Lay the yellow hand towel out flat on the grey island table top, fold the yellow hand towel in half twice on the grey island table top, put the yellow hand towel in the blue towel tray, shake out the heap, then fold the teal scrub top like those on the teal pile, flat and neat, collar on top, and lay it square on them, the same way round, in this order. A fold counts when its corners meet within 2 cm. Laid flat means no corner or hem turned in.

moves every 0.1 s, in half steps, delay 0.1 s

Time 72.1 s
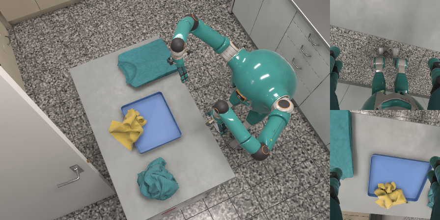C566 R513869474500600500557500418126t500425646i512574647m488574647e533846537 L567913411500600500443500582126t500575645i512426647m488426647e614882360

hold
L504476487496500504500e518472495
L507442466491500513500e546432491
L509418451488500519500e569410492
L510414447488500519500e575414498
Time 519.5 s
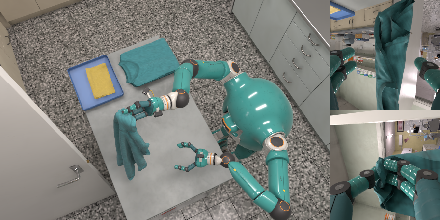C566 R460757363413469462472595488001t500488644i512506644m488506644e525818445 L511869354408534517482500402090t500554645i512447647m488448647e613847287

L443500559500468497500t500497500i500503500m500502500
L446500556500468497500
L448500558499468499500t500495500i500504500m500504500e391484593
L446502559499470499500t500501500i500501500m500500499
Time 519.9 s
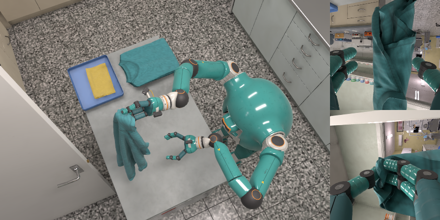C566 R460757363413469462472595488001t500488644i512506644m488506644e525818445 L498870366407537496504500400083t500550645i512450647m488450647e584845301

L446502556499472499500t500497500i500504500m500503500
L466506534500482497500t500501500i500499500m500501500
L489500512t500497500i500503500m500504500
L501498499t500501500i500499500m500500499
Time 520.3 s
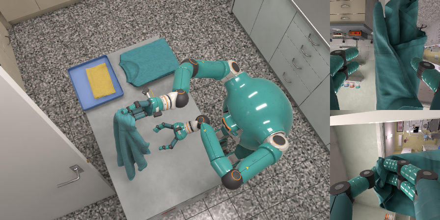C566 R459758364413469462472595488001t500488644i512506644m488506644e525818446 L488870377410538478524499403079t500548645i512453647m488452647e567843320

Lm500499500
hold
hold
hold
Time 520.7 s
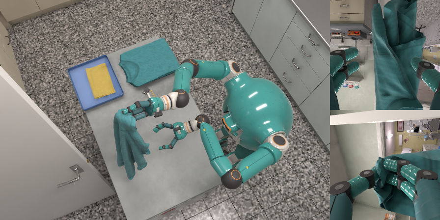C566 R460757363413469462472595488001t500488644i512506644m488506644e525818446 L488870377410538478524500403080t500549645i512452647m488452647e567843320

L501502501
hold
hold
hold
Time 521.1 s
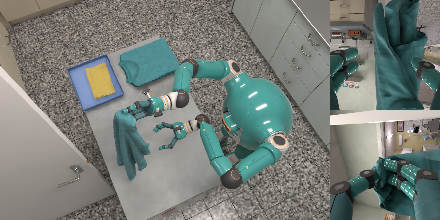C566 R460757363413469462472595488001t500488644i512506644m488506644e525818446 L488870377410538478523500403080t500549645i512452647m488452647e567843320

hold
hold
hold
hold
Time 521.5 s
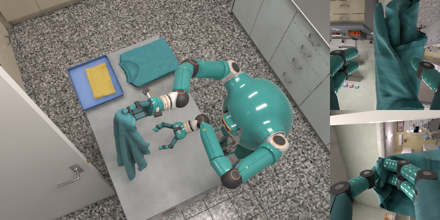C566 R460757363413469462472595488001t500488644i512506644m488506644e525818446 L488870377410538478523500403080t500549645i512452647m488452647e567843320

hold
hold
L487498485501514501500t500497500i500503500m500503500
L473496473500528503500i500502500m500502500
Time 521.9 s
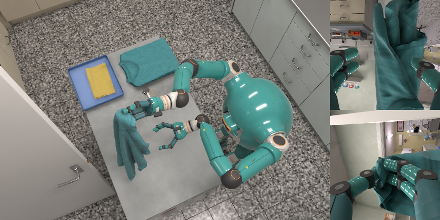C566 R460757363413469462472595488001t500488644i512506644m488506644e525818446 L488870377410538479522500402080t500549645i512452647m488452647e569844318

L470496465500534503500t500493500i500505500m500505500
L470496467500536503500t500494500i500505500m500507500
L472496472500536503500t500492500i500505500m500505500e544512448
L472496472500536503500t500496500i500508500m500508500
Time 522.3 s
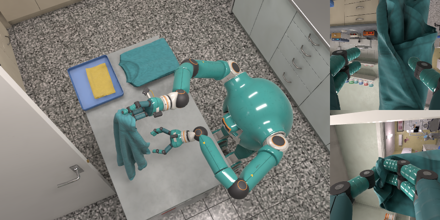C566 R460757363413469462472595488001t500488644i512506644m488506644e525818446 L482870371407537499501500400070t500543645i512456647m488456647e575847308

L470496470500536503500t500496500i500505500m500505500
L472494472502534504500t500495500i500505500m500505500
L471500484501520501500i500505500m500505500
L469506502501508501500i500503500m500503500
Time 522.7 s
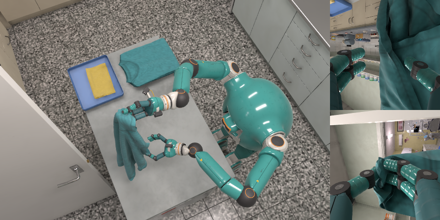C566 R460757363413469462472595488001t500488644i512506644m488506644e525818445 L475869365409534525474500404056t500537645i512463647m488463647e583849301

L468510511i500503500m500503500
L467514510500500500500t500496500i500503500m500503500
L468514509t500499500i500501500m500501500
L469512510
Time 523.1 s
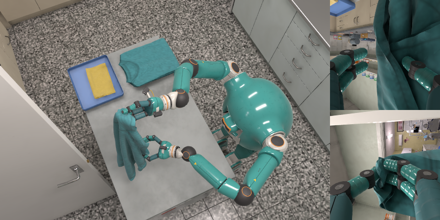C566 R460757363413469462472595488001t500488644i512506644m488506644e525818445 L468871367410534527472500404049t500533645i512467647m488467647e578851304

L482508508
Lt500501500
hold
hold
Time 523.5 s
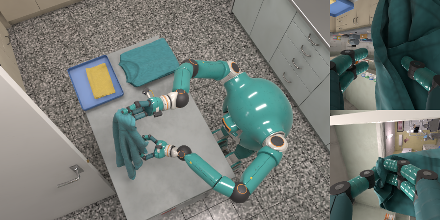C566 R460757363413469462472595488001t500488644i512506644m488506644e525818445 L464873368410534526472500404050t500534645i512467647m488467647e576852306

hold
hold
L500498500
hold
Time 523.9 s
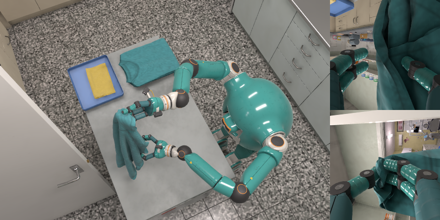C566 R460757363413469462472595488001t500488644i512506644m488506644e525818445 L465873368410534526472500404050t500534645i512467647m488467647e576852306

hold
hold
hold
hold
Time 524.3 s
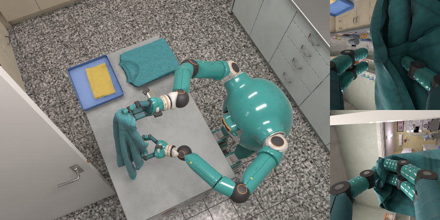C566 R460757363413469462472595488001t500488644i512506644m488506644e525818445 L465872368410534526472500404050t500534645i512467647m488467647e576852306

hold
hold
hold
hold
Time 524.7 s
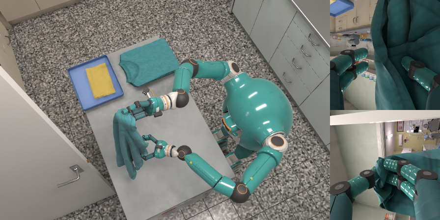C566 R460757363413469462472595488001t500488644i512506644m488506644e525818445 L465872368410534526472500404050t500534645i512467647m488467647e576852306

hold
hold
hold
hold
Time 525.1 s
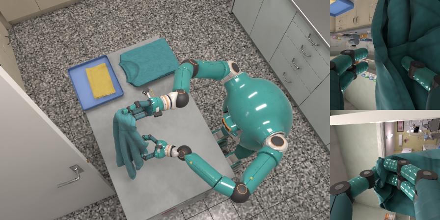C566 R460757363413469462472595488001t500488644i512506644m488506644e525818445 L465872368410534526472500404050t500534645i512467647m488467647e576852306

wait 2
Lt500499500i500501500m500501500
Lt500495500i500505500m500505500
L501498501t500491500i500509500m500509500
Lt500498500i500502500m500502500
L503498503t500495499i500504499m500504499
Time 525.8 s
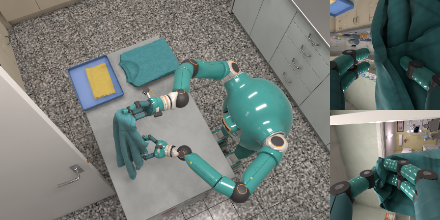C566 R460757363413469462472595488001t500488644i512506644m488506644e525818445 L465872368410534526472500404039t500528645i512472647m488472647e576852306

L503500503t500494500i500507500m500507500
Lt500488500i500512500m500512500
Lt500495500i500504500m500504500
L501500501t500496499i500503499m500503499
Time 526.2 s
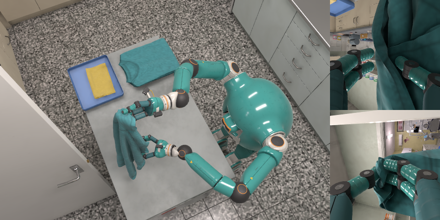C566 R460757363413469462472595488001t500488644i512506644m488506644e525818445 L465872368410534526472500404023t500520645i512480647m488480647e576852306

Lt500497500i500503500m500503500
Lt500497500i500503500m500503500
Lt500494498i500505499m500505499
Lt500487495i500511497m500511497
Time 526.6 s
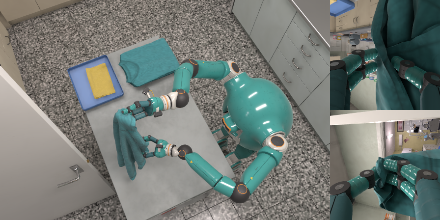C566 R460757363413469462472595488001t500488644i512506644m488506644e525818445 L465872368410534526472500404017t500517645i512483646m488483646e576852306

Lt500480491i500516494m500516494
Lt500482492i500515494m500515494
Lt500488494i500511495m500512495
Lt500489495i500511496
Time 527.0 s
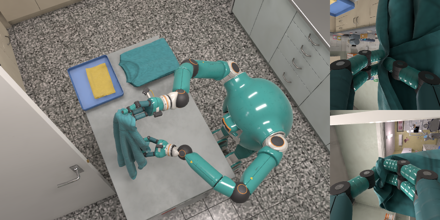C566 R460757363413469462472595488001t500488644i512506644m488506644e525818445 L465872368410534526472500404000t500505640i512492643m488492644e576852306

hold
Lt500488495
L501500499t500488494i500511495m500512495
L514492494t500487494i500512495m500513495
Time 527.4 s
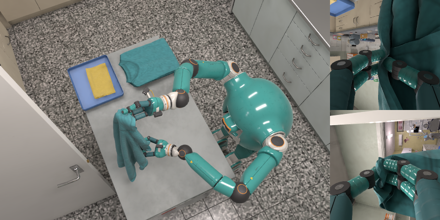C566 R460757363413469462472595488001t500488644i512506644m488506644e525818445 L465872368410534526472500404000t500504641i512492644m488492644e576852306

L529482486
L537476483t500487493
L537474483t500486493i500513494m500514494
L538474485
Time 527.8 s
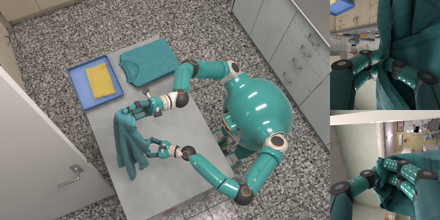C566 R460757363413469462472595488001t500488644i512506644m488506644e525818445 L471868365410534526472500404000t500504642i512492645m488492645e582849301

L538476485
L538478485i500514494
L536478484t500486492m500515494e535478486
L525484490
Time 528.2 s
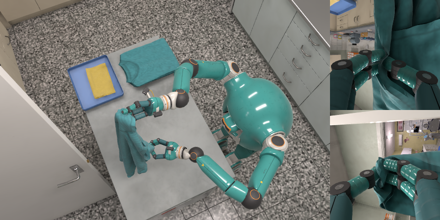C566 R460757363413469462472595488001t500488644i512506644m488506644e525818445 L479863362410534526472500404000t500504642i512492645m488492645e590845298

Lm500515493
Lt500485492
Li500514493
hold
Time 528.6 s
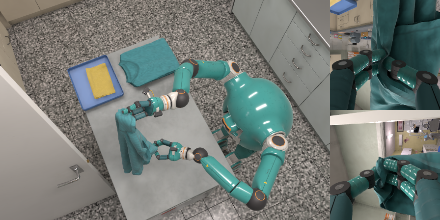C566 R460757363413469462472595488001t500488644i512506644m488506644e525818445 L482862361410534526472500404000t500504642i512493645m488492645e591844297

hold
hold
hold
hold
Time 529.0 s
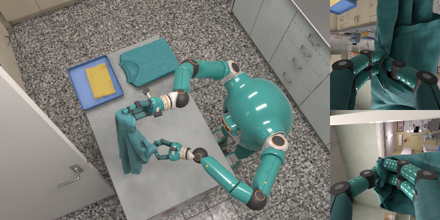C566 R460757363413469462472595488001t500488644i512506644m488506644e525818445 L482862361410534526472500404000t500504642i512493645m488492645e591844297

hold
hold
hold
hold
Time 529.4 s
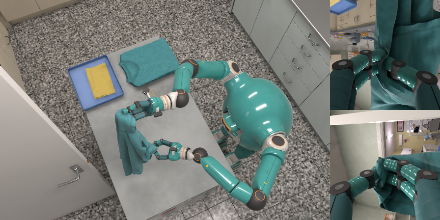C566 R460757363413469462472595488001t500488644i512506644m488506644e525818445 L482862361410534526472500404000t500504642i512493645m488492645e591844297

hold
hold
hold
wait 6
R506500529503500494500 L513484477489500498500
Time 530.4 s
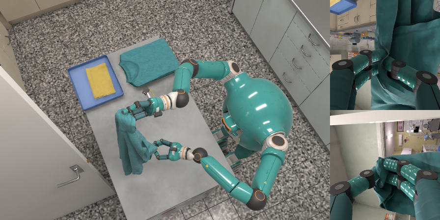C566 R460757363413469462472595488001t500488644i512506644m488506644e525818445 L482862361410534526472500404000t500504642i512493645m488492645e591844297

R509502559505500486500 L526468456474502496500
R514498577508500483500 L533458452469504496500
R516500574508498483500 L533464452470502494500
R515502570508498483500 L533466449470502494500
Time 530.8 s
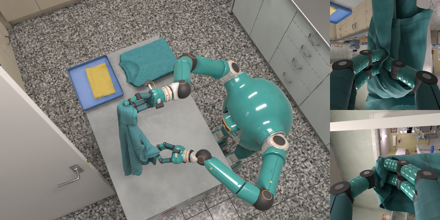C566 R462758376410479461481598492001t500488644i512506644m488506644e523816458 L487856353411541521470484406000t500504642i512493645m488492645e600836296

R513506569508500483500 L532466450469502493500
R515504570508500483500 L530464449469502493500
R516502571508500483500 L533460452470502494500
R517506564508500483500 L538446461470502494500
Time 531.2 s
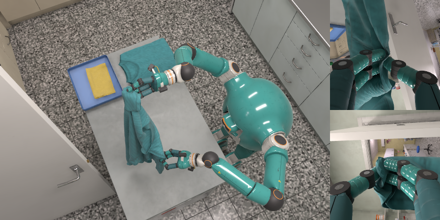C566 R465759391409493459494600497001t500488644i512506644m488506644e524814470 L494848342413549512468465412000t500504642i512493645m488492645e608832295

R520512556509500481500 L543434474470502494500
R518514551507500480500m500486494 L544428478470502494500
R518512551506500481500i500485493 L543428477470502494500e522468514
R517512550508500483500 L541426478470502494500
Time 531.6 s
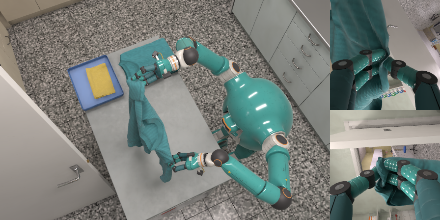C566 R469762403409508459507600503001t500489644i512506644m488507644e525813477 L503834335416554502465448422000t500504642i512493645m488492645e613826297

R517512550508500483500t500523487 L543426479469502493500
R518512551508500483500 L544422478470502494500
R516518547509500481500 L543422477470502494500
R516520539509500481500 L535422486470502494500e506464527
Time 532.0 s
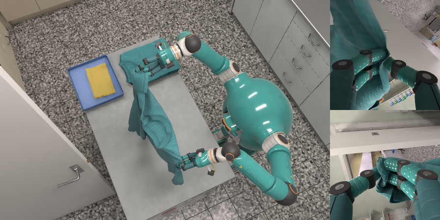C566 R473765414411522460520598509001t500489644i512507644m488507644e527813482 L513818330418556492461433437000t500504642i512493645m488492645e616820300

R517522529508500483500 L528420496467502495500e492464533
R520524526506500481500m500485493e511492512 L524416497467502495500e478470534
R521526524507502480500 L521416495470502494500e466476534
R521522524509502481500 L522412496469502496500
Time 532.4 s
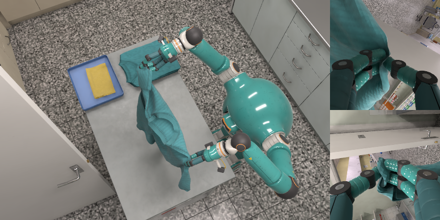C566 R477771420415536462533593514001t500489644i512507645m488507645e529811485 L519801328420557480456423455000t500504642i512493645m488492645e612813307

R518528522509500481500 L522416496469500496500
R518524522508500483500 L525412499469500496500
R515524522508500483500 L524420500470502494500
R509516514505500488500 L514450499481502497500
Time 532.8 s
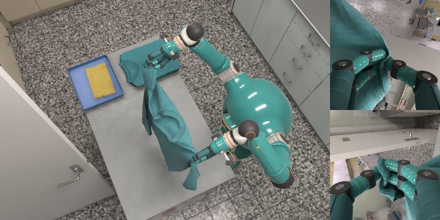C566 R481777425421549465545587520001t500489644i512507645m488507645e530811486 L524782327422554468452416474000t500504642i512493645m488492645e609805318

L504484498
L500500497499498501500
hold
hold
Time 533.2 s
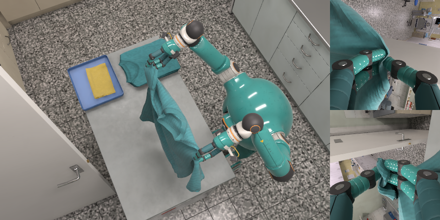C566 R482778426422553465548585521001t500490644i512507645m488507645e530811486 L525778327423553466451415479000t500504642i512493645m488492645e609804319

hold
hold
hold
hold
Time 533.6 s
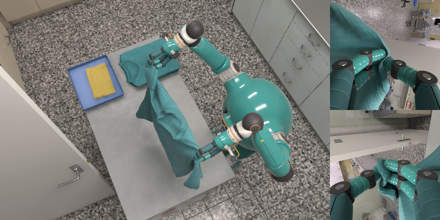C566 R482778426422553465548585521001t500490644i512507645m488507645e530811486 L525778327423553466451415479000t500504642i512493645m488492645e609804319

hold
hold
hold
hold
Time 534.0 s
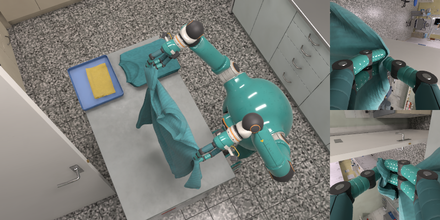C566 R482778426422553465548585521001t500490644i512507645m488507645e530811486 L525778327423553466451415479000t500504642i512493645m488492645e609804319

hold
hold
hold
hold
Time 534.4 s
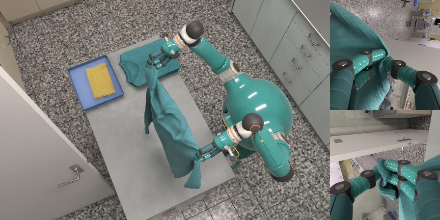C566 R482778426422553465548585521001t500490644i512507645m488507645e530811486 L525778327423553466451415479000t500504642i512493645m488492645e609804319

hold
hold
hold
hold
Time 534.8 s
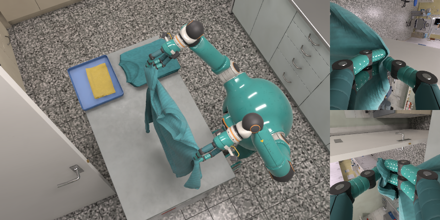C566 R482778426422553465548585521001t500490644i512507645m488507645e530811486 L525778327423553466451415479000t500504642i512493645m488492645e609804319

hold
hold
hold
hold
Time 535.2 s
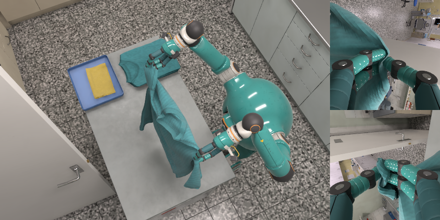C566 R482778426422553465548585521001t500490644i512507645m488507645e530811486 L525778327423553466451415479000t500504642i512493645m488492645e609804319

hold
hold
hold
hold
hold
